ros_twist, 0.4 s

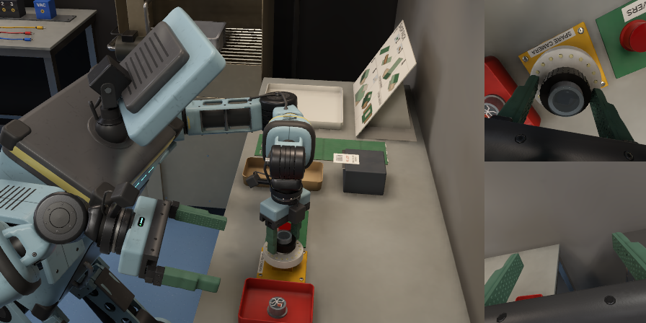R 490 -328 379, 92 29 -26, 28 -96 -6, 110. L 484 83 76, -1 0 -100, 47 88 -1, 64. Camera 731 -885 896, -29 80 -52, 94 33 -1

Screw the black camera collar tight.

right_twist: {linear: {x: 0.000, y: 0.000, z: 0.000}, angular: {x: 0.00, y: 0.00, z: 0.00}}
right_gripper: {position: 0.110}
left_twist: {linear: {x: 0.000, y: 0.001, z: 0.000}, angular: {x: 0.02, y: 0.00, z: 2.22}}
left_gripper: {position: 0.064}
